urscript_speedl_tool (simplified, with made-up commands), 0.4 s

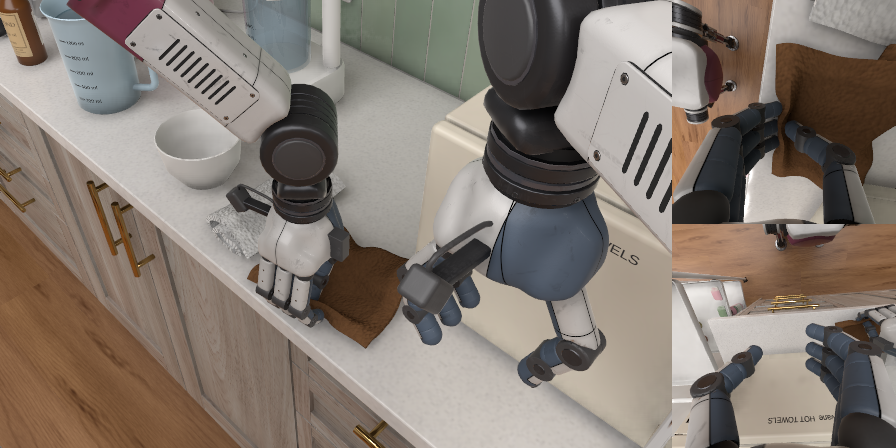R 108 364 262, 0 100 0, -72 0 70, 50, tips 0 -35 144, 23 33 146, 0 33 146, -23 33 146. L -32 582 473, 0 100 0, 58 0 81, 4, tips 0 10 142, 23 -10 145, 0 -12 146, -23 -11 145. Camera 1460, 0 70 71, 100 0 0

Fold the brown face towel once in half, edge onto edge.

right: speedl(in_tool([0.000, 0.000, 0.000, 0.00, 0.00, 0.00]), a=5)
right: rq_move(153)
right: set_thumb([0.000, 0.000, 0.000])
right: set_index([0.000, 0.000, 0.000])
right: set_middle([0.000, 0.000, 0.000])
right: set_ring([0.000, 0.000, 0.000])
left: speedl(in_tool([0.000, 0.000, -0.013, 0.00, 0.00, 0.00]), a=5)
left: rq_move(255)
left: set_thumb([0.000, 0.000, 0.000])
left: set_index([0.000, 0.002, 0.001])
left: set_middle([0.000, 0.005, -0.002])
left: set_ring([0.000, 0.004, 0.001])
